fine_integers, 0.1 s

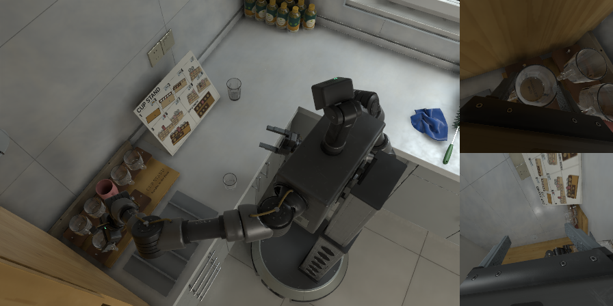R 343 -84 195, 90 39 20, 12 21 -97, 110. L 612 654 99, 29 59 -76, 90 -43 1, 75. Base. Camera -80 587 1468, 34 -35 -87, -78 -63 -5
34260,-8400,19532,-11289,8702,-8497,11000,61227,65366,9855,-22377,-14095,-8393,7508,0,0,0

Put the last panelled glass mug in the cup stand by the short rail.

34237,-8443,19540,-11283,8702,-8496,11000,61174,65294,9620,-22373,-14088,-8396,6508,2,0,3
